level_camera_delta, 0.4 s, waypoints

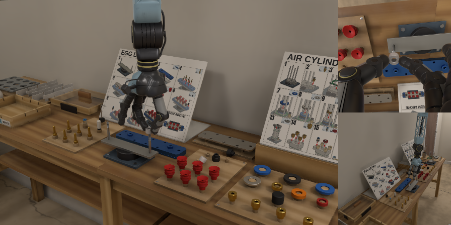R -64 464 1085, 0 100 0, -73 0 69, 17, tips 0 -22 176, 30 95 176, 0 18 178, -30 95 176. Base. Camera 1381, 0 36 93, 100 1 0

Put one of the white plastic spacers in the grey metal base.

R500507499500500500485t500505499i500500500m500492498r500500500 B500500500
